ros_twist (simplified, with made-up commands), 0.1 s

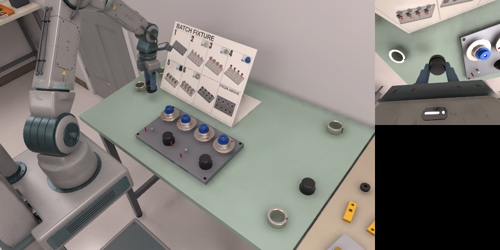R 518 174 110, -14 5 -99, -25 -97 -1, 38. Base. Camera -78 -729 850, 47 56 -68, 68 -72 -12

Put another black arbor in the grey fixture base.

twist: {linear: {x: -0.184, y: -0.195, z: 0.019}, angular: {x: 0.00, y: 0.00, z: 0.00}}
gripper: {position: 0.028}
cmd_vel: {linear: {x: 0.000, y: 0.000}, angular: {z: 0.00}}
